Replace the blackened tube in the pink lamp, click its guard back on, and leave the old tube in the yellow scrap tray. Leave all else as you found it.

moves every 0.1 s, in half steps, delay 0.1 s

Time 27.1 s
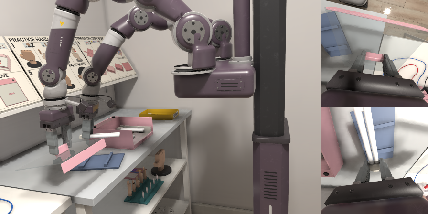C512 R424580508481598501495500400031e484475521 L418573454495600502463500407049e456455453

R502498501
hold
R503496503
R509496516500502500500
R513498532500504500500
R521498552500508500500
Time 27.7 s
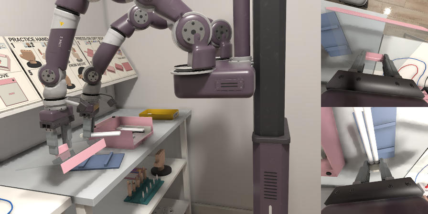C512 R425580511481598501494500400031e484474522 L418573454495600502463500407049e457455453

R527498573500512500500
R532496591500514500500
R536494600502514499500
R537496602501514498500
R539496601499514498500
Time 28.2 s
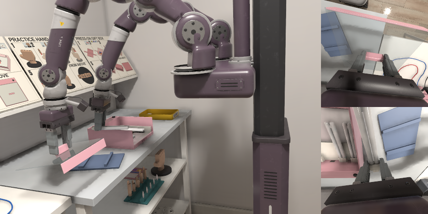C512 R433580533481598503483500401031e485467533 L418573454495600502463500407049e456455453

R539496601500516500500
R537496604502516499500
R537496604502514499500
R536498598502514499500
R530508583502512499500
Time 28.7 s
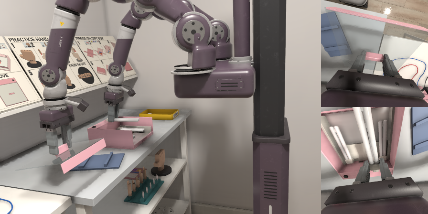C512 R442579561482598505469499405031e487463551 L418573454495600502463500407049e456455453

R520522565502510499500
R510544543
R505560524500504500500
R499556511
R497548505
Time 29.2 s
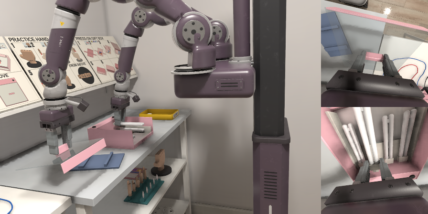C512 R446590574483598506463500407031e487470561 L418573454495600502463500407049e457455453

R498536501
R498526501
R500516500
R502508499
hold
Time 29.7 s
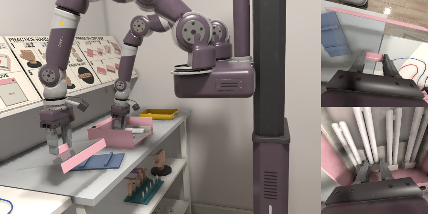C512 R445598575483598507463500407031e485479562 L418573454495600502463500407049e457455453

hold
hold
R500504500
R498508501499498498500
R494506502
R491502505
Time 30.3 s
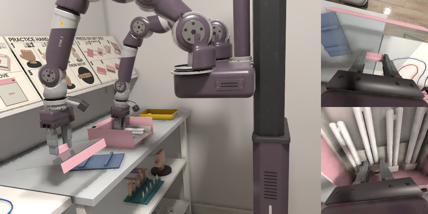C512 R444600575483598506463500407031e484481562 L418573454495600502463500407049e456455453

R491502505
R491502507
R490502507
R486502508
R482502509
